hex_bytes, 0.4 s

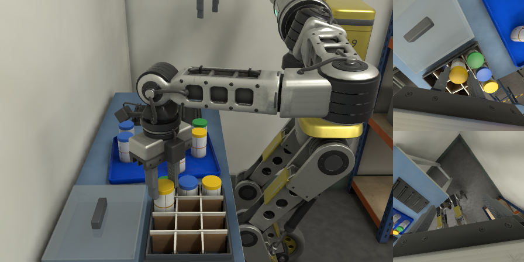R 44 266 1365, 0 100 0, 47 0 88, 110. L -59 435 565, 0 100 0, 69 0 72, 39. Base. Camera 533, 0 48 87, 100 -1 0

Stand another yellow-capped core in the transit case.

80080080080080080000080080391B800800800B01800800800
